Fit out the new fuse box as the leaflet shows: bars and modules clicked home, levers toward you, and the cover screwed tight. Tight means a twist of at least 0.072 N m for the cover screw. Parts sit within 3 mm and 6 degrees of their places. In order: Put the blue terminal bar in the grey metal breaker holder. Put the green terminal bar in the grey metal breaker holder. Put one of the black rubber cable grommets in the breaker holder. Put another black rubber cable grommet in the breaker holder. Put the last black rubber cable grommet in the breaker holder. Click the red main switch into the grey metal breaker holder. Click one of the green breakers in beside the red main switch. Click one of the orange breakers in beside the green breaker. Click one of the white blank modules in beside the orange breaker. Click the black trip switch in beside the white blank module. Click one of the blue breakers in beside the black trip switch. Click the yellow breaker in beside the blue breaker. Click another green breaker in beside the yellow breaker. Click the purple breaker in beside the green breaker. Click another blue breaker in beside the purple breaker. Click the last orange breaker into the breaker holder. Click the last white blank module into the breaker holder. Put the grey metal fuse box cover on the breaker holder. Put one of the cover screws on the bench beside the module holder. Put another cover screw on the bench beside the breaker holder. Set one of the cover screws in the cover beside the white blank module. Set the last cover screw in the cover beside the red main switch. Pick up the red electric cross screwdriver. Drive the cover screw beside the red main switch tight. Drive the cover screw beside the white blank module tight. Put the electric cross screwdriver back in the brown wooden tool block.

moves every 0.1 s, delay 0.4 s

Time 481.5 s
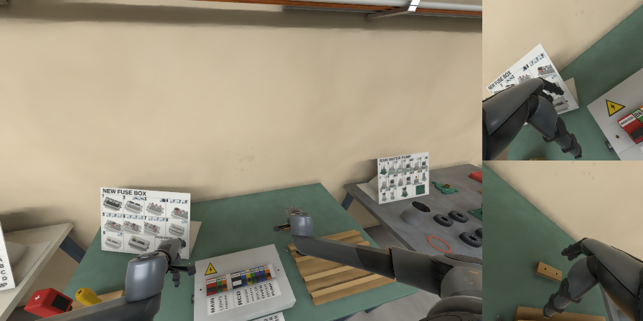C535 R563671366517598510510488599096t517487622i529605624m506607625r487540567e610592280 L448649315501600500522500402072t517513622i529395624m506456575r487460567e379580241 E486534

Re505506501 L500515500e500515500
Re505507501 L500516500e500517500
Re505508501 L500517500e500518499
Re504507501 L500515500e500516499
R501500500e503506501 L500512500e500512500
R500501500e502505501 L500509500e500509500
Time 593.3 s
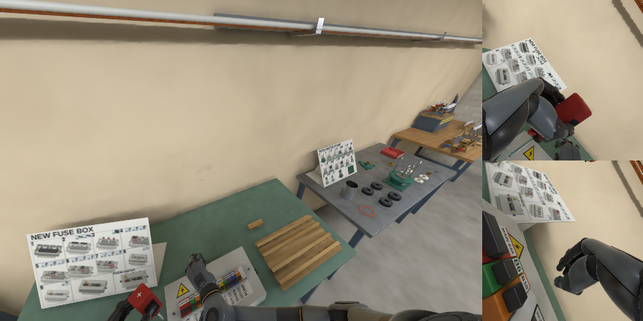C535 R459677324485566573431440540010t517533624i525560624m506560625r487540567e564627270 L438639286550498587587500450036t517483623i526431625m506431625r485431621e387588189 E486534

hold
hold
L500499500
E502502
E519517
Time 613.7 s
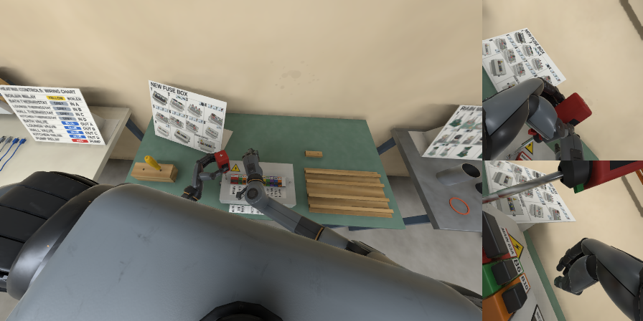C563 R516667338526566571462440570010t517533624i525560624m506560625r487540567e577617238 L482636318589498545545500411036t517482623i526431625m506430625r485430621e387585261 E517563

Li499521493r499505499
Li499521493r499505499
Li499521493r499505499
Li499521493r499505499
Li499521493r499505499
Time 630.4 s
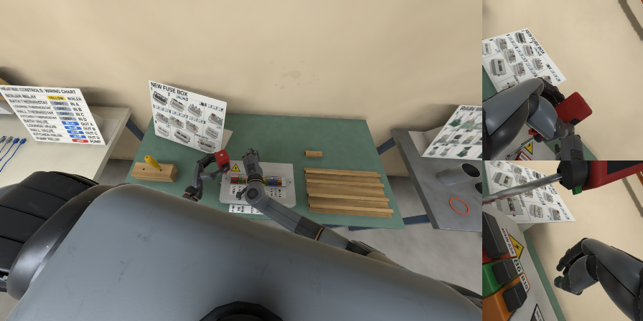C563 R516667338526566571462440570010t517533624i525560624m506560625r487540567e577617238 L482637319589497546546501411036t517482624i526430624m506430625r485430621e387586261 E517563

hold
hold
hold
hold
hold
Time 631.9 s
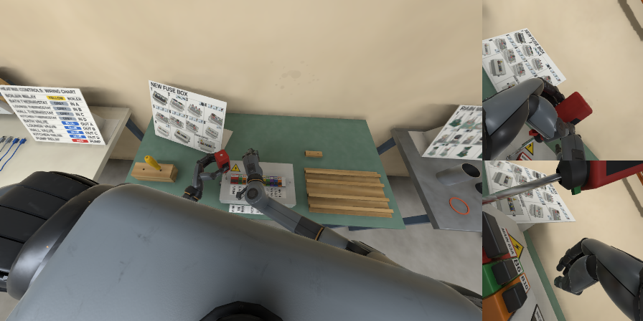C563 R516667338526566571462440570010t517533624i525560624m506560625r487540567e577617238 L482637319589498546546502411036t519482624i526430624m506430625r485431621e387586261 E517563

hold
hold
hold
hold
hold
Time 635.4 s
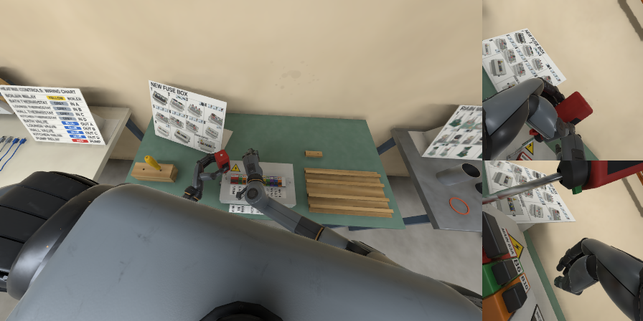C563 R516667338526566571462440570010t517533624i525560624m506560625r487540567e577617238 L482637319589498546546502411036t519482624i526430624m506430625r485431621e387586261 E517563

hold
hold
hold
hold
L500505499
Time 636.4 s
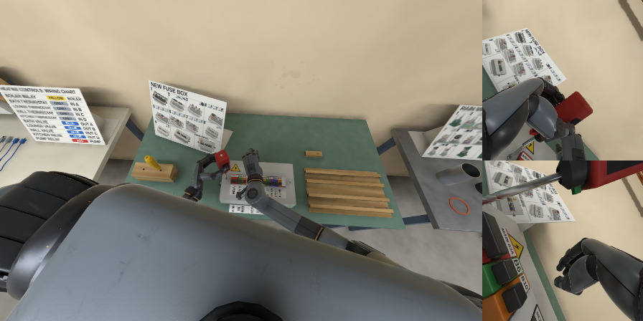C563 R516667338526566571462440570010t517533624i525560624m506560625r487540567e577617238 L482637319589498545545501411036t519482624i526430624m506430625r485431621e387586261 E517563

Le500500504
hold
hold
hold
hold
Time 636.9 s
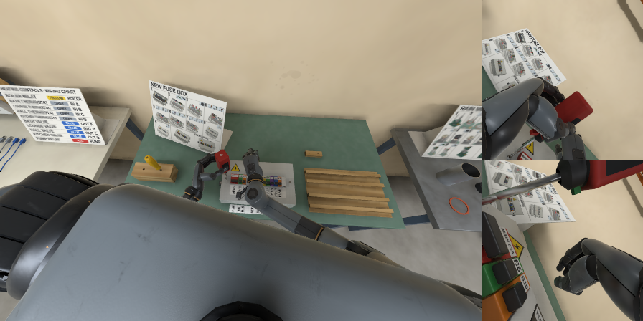C563 R516667338526566571462440570010t517533624i525560624m506560625r487540567e577617238 L482637319589497546546502411036t519482624i526430624m506430625r485431621e388587262 E517563

hold
hold
hold
hold
hold
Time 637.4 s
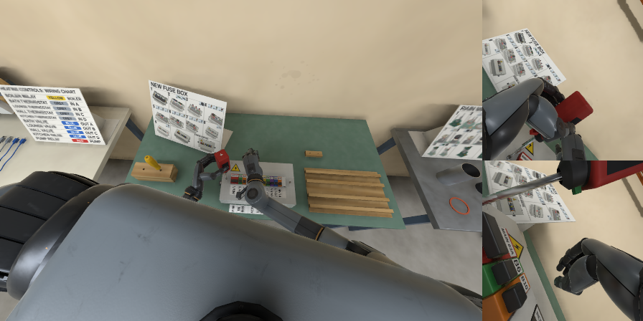C563 R516667338526566571462440570010t517533624i525560624m506560625r487540567e577617238 L482637319589497546546502411036t519482624i526430624m506430625r485431621e388586262 E517563

hold
hold
hold
hold
hold
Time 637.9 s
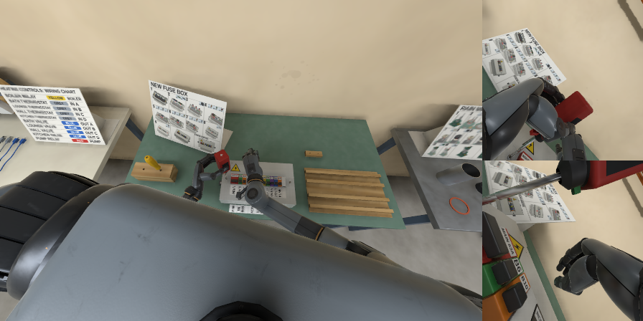C563 R516667338526566571462440570010t517533624i525560624m506560625r487540567e577617238 L482637319589497546546502411036t519482624i526430624m506430625r485431621e388586262 E517563

hold
hold
hold
hold
hold
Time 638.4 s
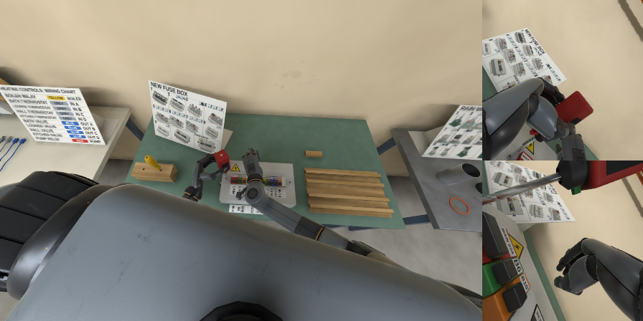C563 R516667338526566571462440570010t517533624i525560624m506560625r487540567e577617238 L482637319589497545546502411036t519482624i526430624m506430625r485431621e388586262 E517563

hold
hold
hold
hold
hold
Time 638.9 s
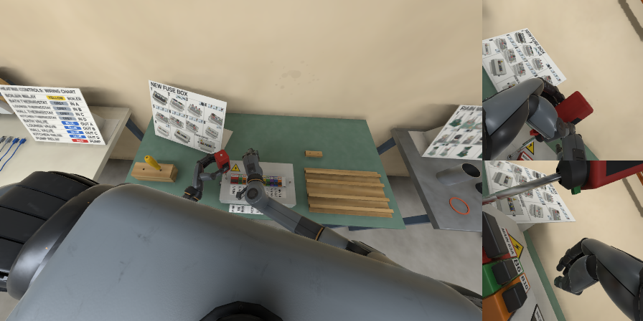C563 R516667338526566571462440570010t517533624i525560624m506560625r487540567e577617238 L482637319589497546546502411036t519482624i526430624m506430625r485431621e388586262 E517563

hold
hold
hold
hold
hold
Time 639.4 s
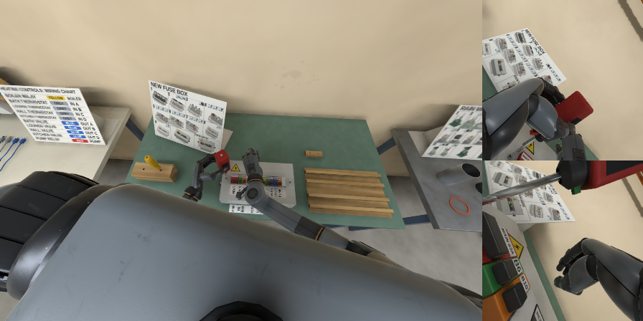C563 R516667338526566571462440570010t517533624i525560624m506560625r487540567e577617238 L482637319589497546546502411036t519482624i526430624m506430625r485431621e388586262 E517563

hold
hold
hold
hold
hold
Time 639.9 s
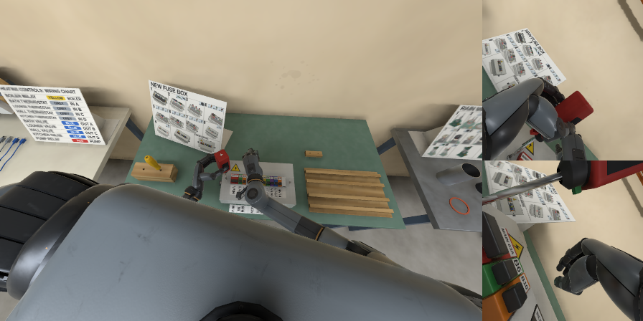C563 R516667338526566571462440570010t517533624i525560624m506560625r487540567e577617238 L482638319589498545545502411036t519482624i526430624m506430625r485431621e388586262 E517563

hold
hold
hold
hold
hold
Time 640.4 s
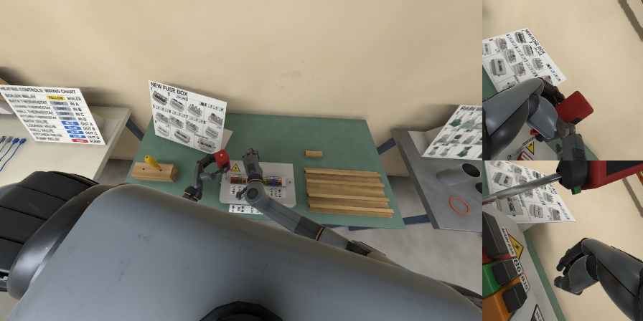C563 R516667338526566571462440570010t517533624i525560624m506560625r487540567e577617238 L482637319589498545545502411036t519482624i526430624m506430625r485431621e388586262 E517563

hold
hold
hold
hold
hold
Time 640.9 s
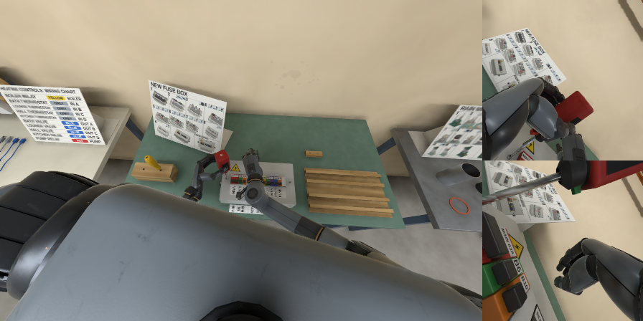C563 R516667338526566571462440570010t517533624i525560624m506560625r487540567e577617238 L482637319589497546546502411036t519482624i526430624m506430625r485431621e388586262 E517563

hold
R500493501 L500503499
R501486500 L500501499
R504481500 L500497499
R510481499499501500500 L500494499
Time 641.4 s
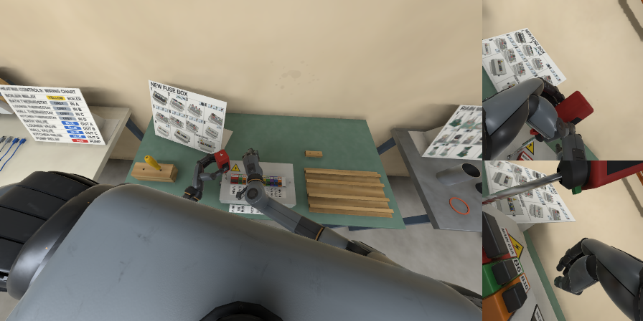C563 R516667338526566571462440570010t517533624i525560624m506560625r487540567e577617238 L482638319589498545546502411036t519482624i526430624m506430625r485431621e388586262 E517563

R524487498498501500500 L500491500
R538495497497502500500e527490489 L501488500m500513495r501507498
R545500496496502501500 L501484500
R547500496496502502500 L501480500
R546501495495502501500 L502480500
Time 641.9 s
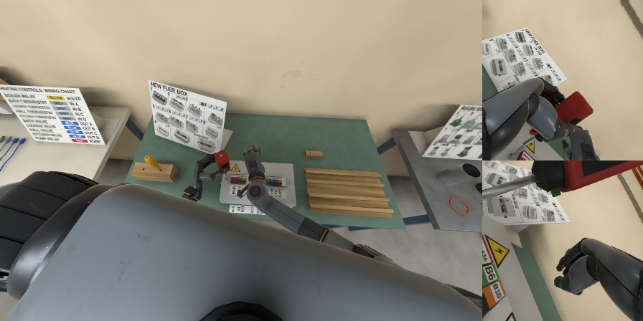C563 R519659338526567570462441571010t517533624i525560624m506560625r487540567e582616233 L482636318589499545545501411036t518482624i526430624m506430625r485430621e386584262 E517563

R546500496496502501500 L506482499500501500500
R545500496496502501500e526482489 L517489499500503499500
R546501495496502501500e526481490 L528496498501504499500
R547501495495502501500e524481489 L534499498501504500500t505460486
R548502495495502501500e522480488 L535500498500504500500
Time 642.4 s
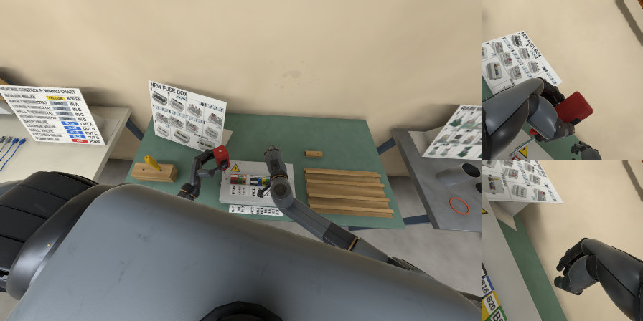C563 R543659335527573563466446577010t517533624i525560624m506560625r487540567e597609226 L482627318589499545545500411036t518482624i526430624m506430625r485430621e384579262 E517563

R548501495496502501500e520479490 L534500497500505500500
R547501496496502501500 L532500497500505500500
R546501496496502501500 L532500497500505500500
R544502496496502501500 L534500498500505500500
R536506496496502501500 L534500499500504500500
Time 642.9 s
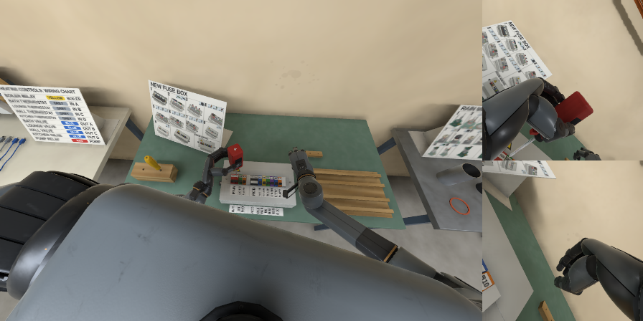C563 R568659333527578556469452582010t517533624i525560624m506560625r487540567e609598220 L498626317592498538538501408036t518482624i526430624m506430625r485431621e390590263 E517563

R526510497 L533499499500504500500
R514516499499501500500e499502502 L532501498499505501500
R504520500 L533500497499505501500
R499522500 L533500497500505500500
R499522499 L533499497500504500500e524515508
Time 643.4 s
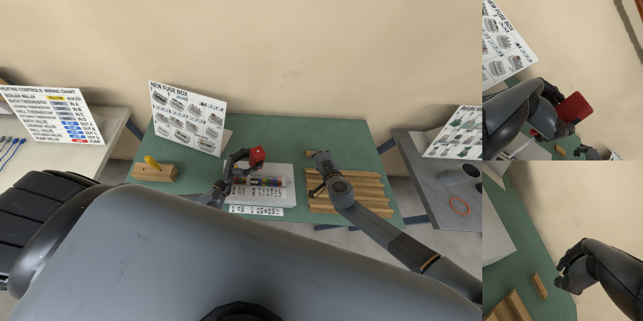C563 R590661331527583549473457586010t517533624i525560624m506560625r487540567e615591217 L516626316595498531531501405036t519482624i526430624m506430625r485431621e400601265 E517563

R499519500 L533500497500504500500e524513508
R500514500 L533500498500505500500
R500508499 L533500498500505500500
L532501498500504500500
L526504498500504500500
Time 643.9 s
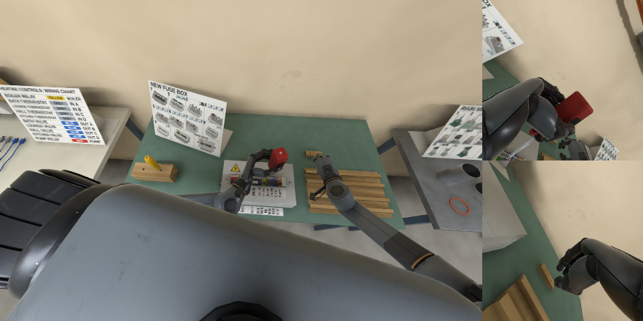C563 R592672331528583549474458587010t517533624i525560624m506560625r487540567e611596219 L535626314597498522522501403036t519482624i526430624m506430625r485431621e413610268 E517563

L518507498t505459486m500512496
L513508499500502501500
L510509500500502501500
L508508500500502500500
L507507499
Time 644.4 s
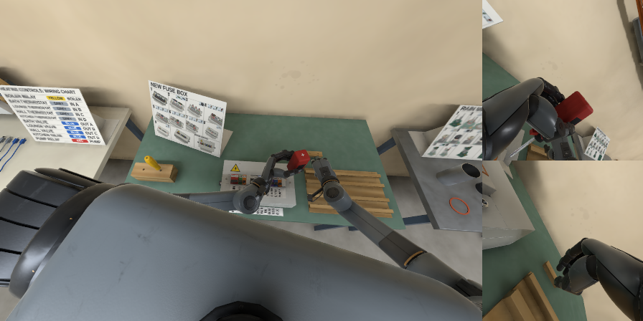C563 R592675331527583549474458587010t517533624i525560624m506560625r487540567e611597220 L551628313599498515515501401036t519482624i526430624m506430625r485431621e424615272 E517563

hold
hold
hold
hold
hold
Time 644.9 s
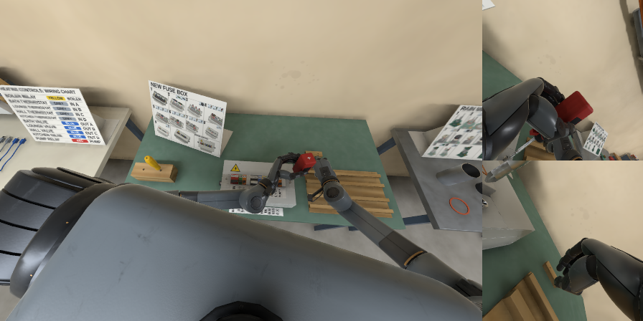C563 R592675331528583549474458587010t517533624i525560624m506560625r487540567e611597220 L556632313599498512512501401036t519482624i526430624m506430625r485431621e429616273 E517563

hold
L501500501
L501500502
L500500503
L500500503
L500501503
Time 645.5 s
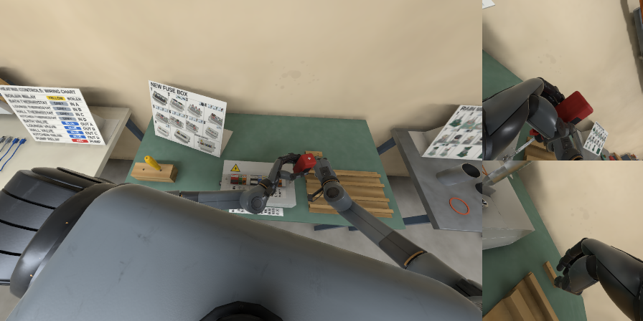C563 R592675331528583549474458587010t517533624i525560624m506560625r487540567e611597220 L556632313599498512512501401036t519482624i526430624m506430625r485431621e429616273 E517563

L500501502
L500500501
hold
hold
hold
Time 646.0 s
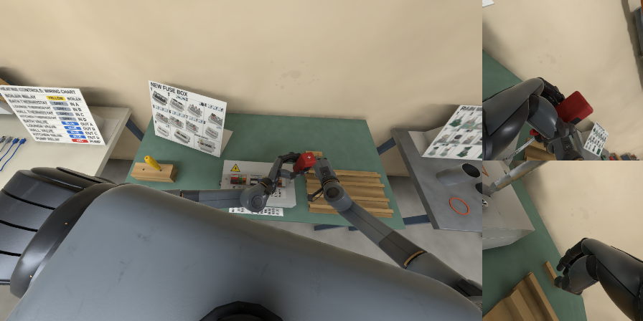C563 R592675331528583549474458587010t517533624i525560624m506560625r487540567e611597220 L556633314599498512512501401036t519482624i526430624m506430625r485431621e429616275 E517563

L500500500
L500502500
L501503500
L501503500
L500502500
L500502500
L500502500
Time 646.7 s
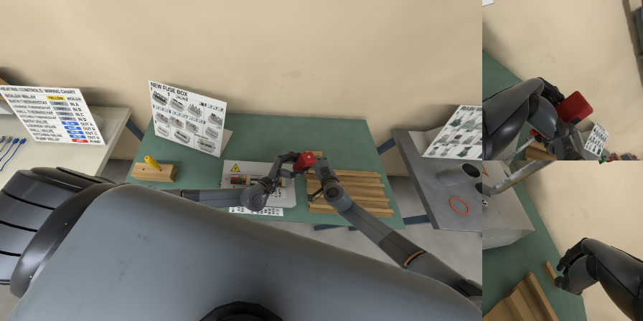C563 R592675331528583549474458587010t517533624i525560624m506560625r487540567e611597220 L557634315599498512512501401036t519482624i526430624m506430625r485431621e430616275 E517563

L500502500
L500502500
L500502500
L499501500
L499501500
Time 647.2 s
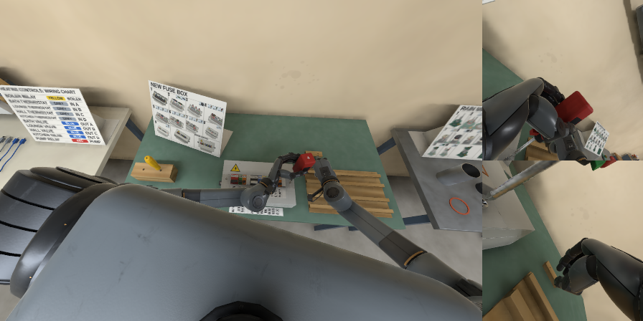C563 R592675331528583549474458587010t517533624i525560624m506560625r487540567e611597220 L557635315599498512512501401036t519482624i526430624m506430625r485431621e430616275 E517563

hold
L500500500
hold
hold
hold
